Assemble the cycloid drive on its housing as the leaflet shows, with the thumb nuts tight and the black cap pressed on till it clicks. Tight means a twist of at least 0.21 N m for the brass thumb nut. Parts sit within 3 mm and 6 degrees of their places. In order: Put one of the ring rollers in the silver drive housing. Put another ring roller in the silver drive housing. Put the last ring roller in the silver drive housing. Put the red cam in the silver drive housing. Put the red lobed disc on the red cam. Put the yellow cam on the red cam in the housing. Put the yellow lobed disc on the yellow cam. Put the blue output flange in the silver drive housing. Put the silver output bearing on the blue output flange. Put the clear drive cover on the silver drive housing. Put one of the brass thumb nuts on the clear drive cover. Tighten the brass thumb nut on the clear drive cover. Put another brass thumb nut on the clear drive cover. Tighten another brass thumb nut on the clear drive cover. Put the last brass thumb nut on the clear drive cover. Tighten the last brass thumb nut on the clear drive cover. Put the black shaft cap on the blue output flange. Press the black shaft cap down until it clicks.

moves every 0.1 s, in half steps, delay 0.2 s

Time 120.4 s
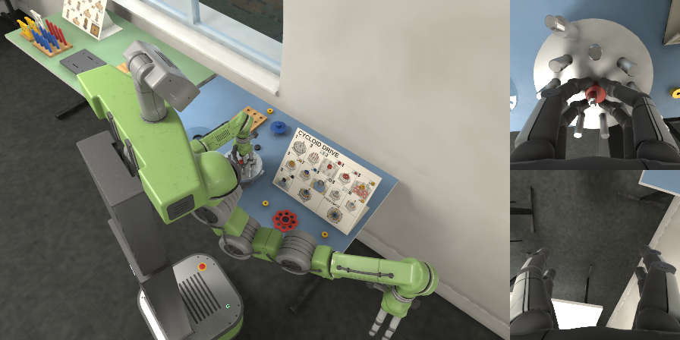C552 R600781344500600501545499589126t518426647i518574647m482574647r482426647e530744372 L492847537501600501567500425006t518512646i518490645m482489646r482513645e433781489

Lt500497499i502504498m501504498r502496498
Lt500498499i501503499m501502499r501497499
Lt499500500i500501500m500501500r500499500
Lt500501500i500499500m500499500r500501500
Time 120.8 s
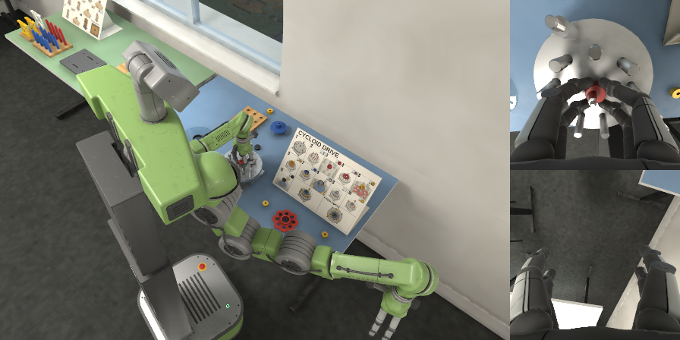C552 R600781344500600501545499589126t518426647i518574647m482574647r482426647e530744372 L492847537501600501567500425008t518513646i518489645m482488646r482514645e433781489

L497500500t500502500i500498500m500498500r500501500
L497496500t500502500i500498500m500498500r500502500
L497486500t500503500i500497500m500497500r500503500
L497468498t500505500i500493500m500493500r500506500
L495440496t500506501i500493501r500507501
L499422492499498502500t500503501m500495501r500504501
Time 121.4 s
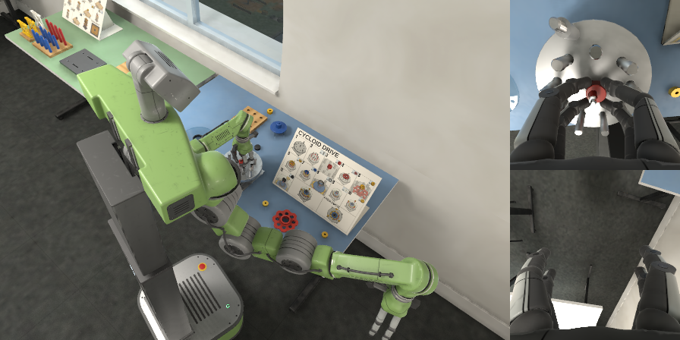C552 R600781345500600501545499589126t518426647i518574647m482574647r482426647e530744372 L492842537501600501567500425018t519518646i518484645m482483646r482519645e433780489

L509418484r500500501
L524430471497494500500
L548452446498488499500
L560472425500482500500
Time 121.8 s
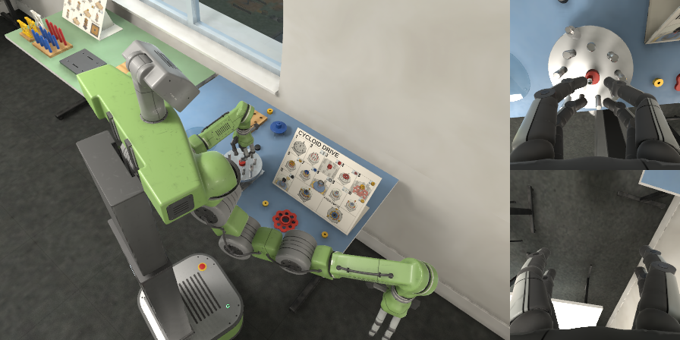C552 R600781344500600501545499589126t518426647i518574647m482574647r482426647e530744372 L495828533501600501568500427023t519520647i518481646m482480647r482521646e434775489

L560486418499478502500
L559494417497476500500
L559502417498474499500
L562508416498474499500
